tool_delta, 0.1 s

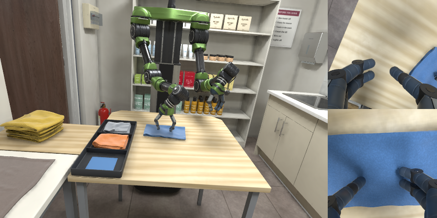R 44 501 1055, -1 100 0, 100 1 -4, 56, tips 0 -37 146, 12 36 147, -12 36 147. L 327 363 1081, 0 100 0, -90 0 -43, 24, tips 0 21 146, 12 -20 147, -12 -20 147. Base. Camera 534, 3 34 94, 100 -8 0

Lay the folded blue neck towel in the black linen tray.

R499500512499499502501t500500500m500500500 Lt500500500i500499500m500500500 B500500500
